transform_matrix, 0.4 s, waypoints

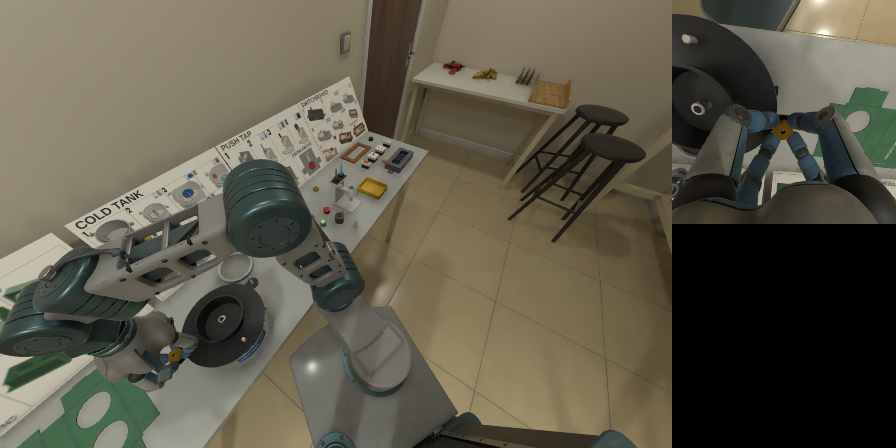R 240 405 136, 0 1 -100, 15 99 1, 21, tips 0 -21 157, 19 0 157, 0 19 158, -21 0 158. Base. Camera 9 131 680, 58 -28 -77, -43 -90 0
matrix: -0.988 0.153 0.003 0.240 0.153 0.988 0.005 0.405 -0.003 0.006 -1.000 0.136; gripper: 0.021; thumb: 0.000 -0.021 0.157; index: 0.019 0.000 0.157; middle: 0.000 0.019 0.158; ring: -0.021 0.000 0.158
base: 0.000 0.000 0.000

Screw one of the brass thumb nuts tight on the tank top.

matrix: -0.478 0.878 0.002 0.240 0.878 0.478 -0.001 0.403 -0.002 0.001 -1.000 0.138; gripper: 0.007; thumb: 0.000 -0.014 0.154; index: 0.004 0.001 0.150; middle: 0.000 0.004 0.150; ring: -0.003 0.001 0.149
